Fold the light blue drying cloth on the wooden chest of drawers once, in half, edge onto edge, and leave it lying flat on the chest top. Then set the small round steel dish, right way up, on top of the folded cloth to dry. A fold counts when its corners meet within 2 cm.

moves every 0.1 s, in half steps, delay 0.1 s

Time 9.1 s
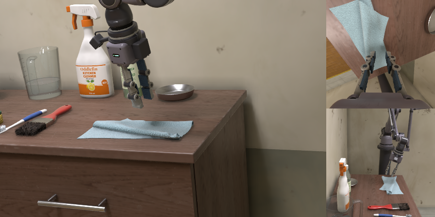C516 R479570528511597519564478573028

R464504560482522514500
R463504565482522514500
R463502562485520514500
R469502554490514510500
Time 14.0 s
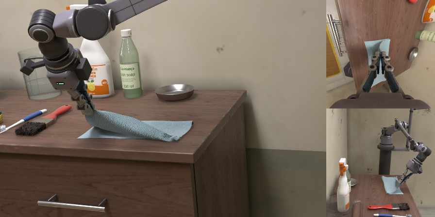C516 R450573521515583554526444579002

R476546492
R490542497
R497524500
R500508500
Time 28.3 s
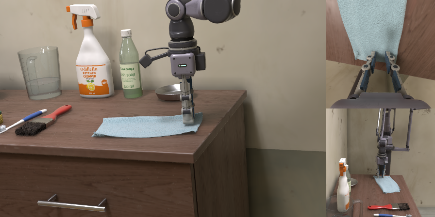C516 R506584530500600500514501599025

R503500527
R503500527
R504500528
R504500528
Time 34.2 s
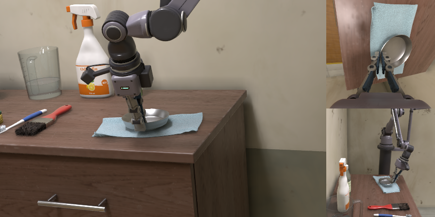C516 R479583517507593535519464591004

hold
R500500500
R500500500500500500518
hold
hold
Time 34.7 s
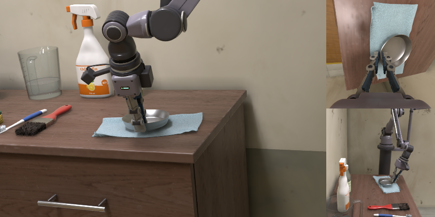C516 R479583517507593535519464591019

hold
R498496499
R499478492
R500454483
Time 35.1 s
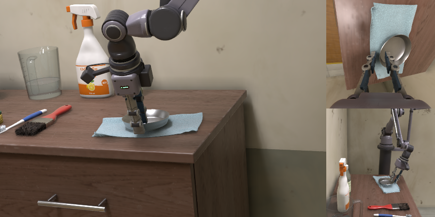C516 R478582517507593535519464591024

R508434479
R516424477
R528422478
R536426481
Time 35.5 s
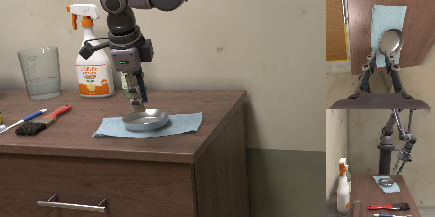C516 R481567512507593535519464591024

R535436486
R528448488
R516472495
R504492498
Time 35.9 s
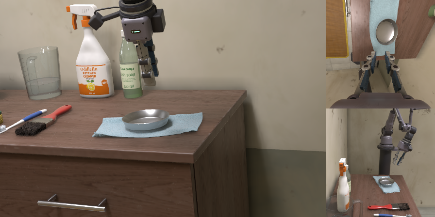C516 R488554509507593535519465591024

hold
hold
hold
hold
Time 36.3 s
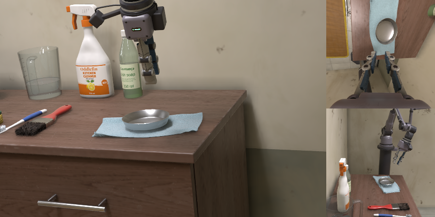C516 R488553509507593535519464591024

hold
hold
hold
hold
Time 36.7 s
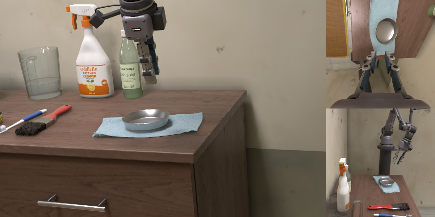C516 R488553509507593535519464591024

done
